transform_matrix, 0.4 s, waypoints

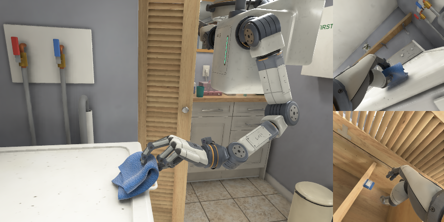R 399 -345 1170, 99 -3 -12, 3 100 -1, 59, tips 15 10 124, 24 84 126, 6 83 125, -10 40 66, -22 39 59. L 414 334 987, 84 3 -54, -54 -2 -84, 12, tips 16 -41 122, 23 -68 125, 6 -68 125, -10 -41 57, -21 -40 52. Camera 471 789 1256, -19 -95 -26, -98 19 4
right matrix: -0.121 0.032 0.992 0.399 -0.003 0.999 -0.033 -0.345 -0.993 -0.007 -0.121 1.170; gripper: 0.059; thumb: 0.015 0.010 0.124; index: 0.024 0.084 0.126; middle: 0.006 0.083 0.125; ring: -0.010 0.040 0.066; little: -0.022 0.039 0.059
left matrix: 0.035 -0.539 0.842 0.414 -0.999 -0.016 0.031 0.334 -0.003 -0.842 -0.539 0.987; gripper: 0.012; thumb: 0.016 -0.041 0.122; index: 0.023 -0.068 0.125; middle: 0.006 -0.068 0.125; ring: -0.010 -0.041 0.057; little: -0.021 -0.040 0.052

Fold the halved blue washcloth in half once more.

right matrix: -0.121 0.032 0.992 0.399 -0.003 0.999 -0.032 -0.345 -0.993 -0.007 -0.121 1.170; thumb: 0.015 0.009 0.125; index: 0.024 0.083 0.126; middle: 0.006 0.084 0.125; little: -0.021 0.039 0.059
left matrix: 0.032 -0.706 0.707 0.437 -0.999 -0.022 0.024 0.333 -0.001 -0.707 -0.707 1.028; gripper: 0.000; thumb: 0.016 -0.049 0.119; index: 0.022 -0.064 0.124; middle: 0.006 -0.064 0.123; ring: -0.010 -0.043 0.056; little: -0.021 -0.041 0.051
